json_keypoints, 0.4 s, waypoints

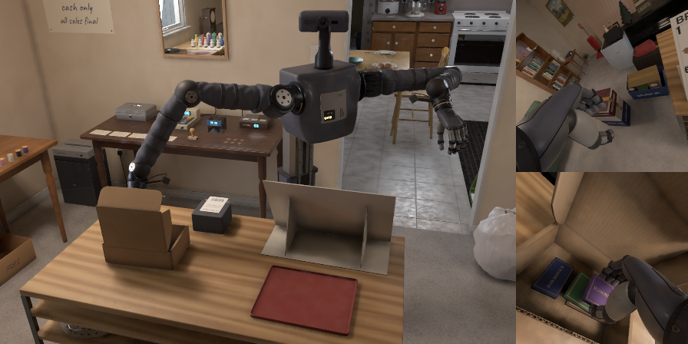R 74 -796 74, 1 0 -100, 74 -67 0, 50, tips 15 14 124, 21 78 125, 4 79 125, -13 79 121, -27 74 109. L 499 196 305, 14 -4 -99, -94 31 -14, 41, tips 15 -19 124, 21 -75 125, 4 -75 125, -12 -76 122, -28 -77 109. Base. Camera 1455 -1109 945, -78 45 -43, 51 86 -3
{"right": {"points": [73.6, -796.2, 194.5, 48.5, -772.5, 74.4, 100.1, -819.5, 74.6], "thumb": [14.7, 13.5, 124.3], "index": [20.5, 78.1, 125.4], "middle": [4.3, 78.6, 125.3], "ring": [-12.7, 78.9, 121.5], "little": [-27.5, 73.5, 109.1]}, "left": {"points": [483.0, 200.7, 424.1, 470.5, 204.9, 301.0, 528.0, 186.2, 309.6], "thumb": [14.8, -18.8, 124.4], "index": [21.0, -74.9, 125.2], "middle": [3.7, -74.8, 124.9], "ring": [-12.3, -75.5, 121.5], "little": [-27.7, -77.4, 109.5]}, "base": [0.0, 0.0, 0.000]}

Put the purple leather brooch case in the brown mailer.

{"right": {"points": [74.8, -797.4, 167.8, 55.1, -779.4, 47.6, 95.9, -816.7, 48.1], "thumb": [16.4, 49.5, 114.5], "index": [20.8, 56.3, 120.4], "middle": [4.0, 66.4, 122.9], "ring": [-11.9, 73.8, 121.0], "little": [-27.5, 73.3, 109.1]}, "left": {"points": [482.6, 200.9, 424.2, 470.0, 205.2, 301.1, 527.6, 186.4, 309.8], "thumb": [14.8, -19.0, 124.4], "index": [21.0, -74.6, 125.2], "middle": [3.7, -74.9, 124.8], "little": [-27.0, -78.0, 108.8]}, "base": [-0.1, 0.0, 0.000]}
